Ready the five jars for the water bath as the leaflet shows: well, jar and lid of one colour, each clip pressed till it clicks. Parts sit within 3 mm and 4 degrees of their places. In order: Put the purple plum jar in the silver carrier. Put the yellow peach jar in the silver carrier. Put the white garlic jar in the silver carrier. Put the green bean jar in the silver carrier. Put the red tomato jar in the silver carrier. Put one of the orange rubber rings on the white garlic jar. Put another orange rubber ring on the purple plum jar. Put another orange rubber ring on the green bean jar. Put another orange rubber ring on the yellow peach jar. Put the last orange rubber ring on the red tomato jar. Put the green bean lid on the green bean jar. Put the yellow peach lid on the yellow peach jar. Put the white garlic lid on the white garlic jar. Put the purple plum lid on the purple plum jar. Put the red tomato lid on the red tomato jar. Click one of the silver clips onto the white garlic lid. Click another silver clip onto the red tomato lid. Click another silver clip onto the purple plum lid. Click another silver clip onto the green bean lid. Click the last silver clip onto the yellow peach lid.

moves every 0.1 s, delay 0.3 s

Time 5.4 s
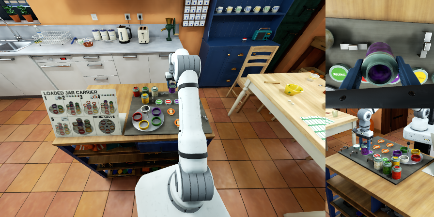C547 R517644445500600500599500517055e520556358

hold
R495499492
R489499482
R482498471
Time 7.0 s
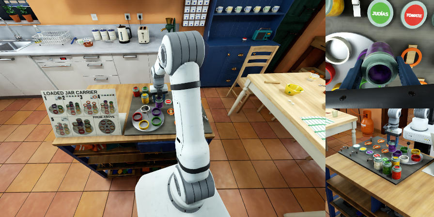C547 R490644402500600500599500517055e510531331

hold
hold
hold
R501504500
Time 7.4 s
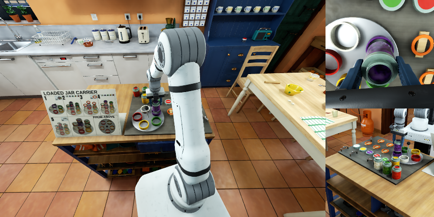C547 R486644395500600500599500517055e508528325

R501509500
R500512500
R500512500
R500511500
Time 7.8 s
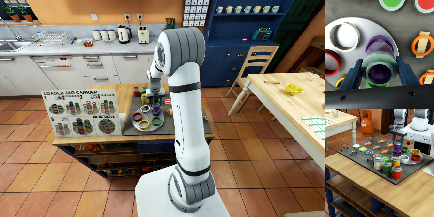C547 R486645395500600500599500517055e508528326

R500511500
R500510500
R500508500
hold
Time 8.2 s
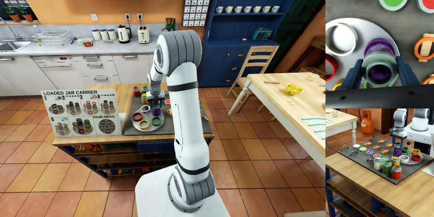C547 R486651395500600500599500517055e507530328

hold
R500501499500500500514
R500501499500500500513
hold
hold
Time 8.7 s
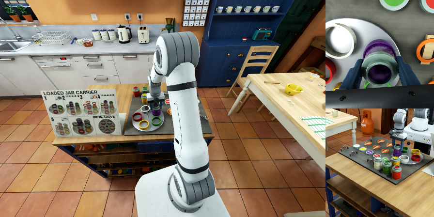C547 R486653395500600500599500517055e506532330

R500498500
R500491500
R500482501500500500508
R499470502
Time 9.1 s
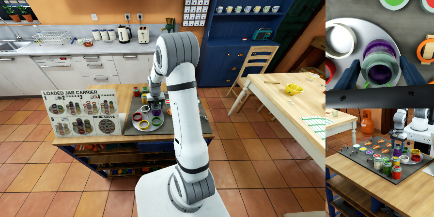C547 R486654395500600500599500517068e506532330

R496464505
R489468514
R482477524500499500500
R477488531499498500500
